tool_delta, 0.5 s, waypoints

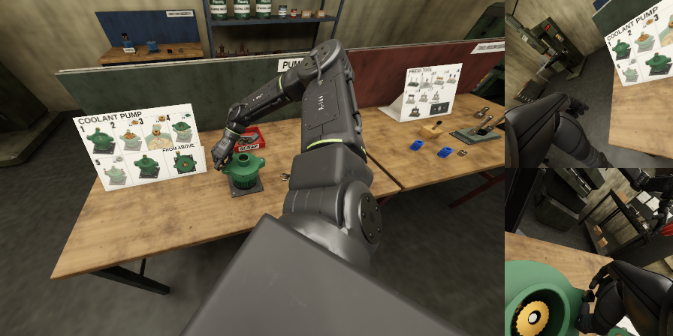R -109 476 441, -14 99 2, -58 -7 -81, 14, tips 14 21 90, 14 59 92, 5 36 62, -8 34 55, -18 33 50. L -476 293 121, 0 100 0, 83 0 -56, 81, tips 13 10 103, 18 -89 104, 3 -90 105, -11 -90 102, -24 -88 86. Base. Head -56 48. Camera 598, 0 74 67, 100 0 0

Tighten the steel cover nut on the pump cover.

R500503500492498446493t500505500i500495500m499500500r500500500l501500500 L500500500500500500500 B500500501 E501500
